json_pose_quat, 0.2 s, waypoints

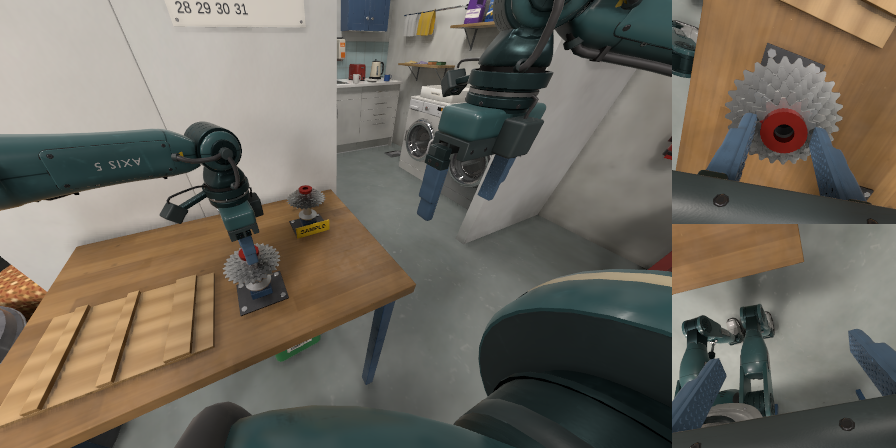R 279 -309 299, 0 0 -100, 0 -100 0, 110. L 481 -13 146, 0 0 -100, 99 12 0, 49. Base. Camera 107 -37 467, 71 -33 -62, -42 -91 0
{"right": {"position": [0.279, -0.309, 0.299], "rotation": [0.000, 1.000, -0.001, 0.000], "gripper": 0.110}, "left": {"position": [0.481, -0.013, 0.146], "rotation": [0.001, 0.662, 0.749, 0.001], "gripper": 0.049}, "base": [0.000, 0.000, 0.000]}

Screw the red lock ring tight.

{"left": {"gripper": 0.009}}
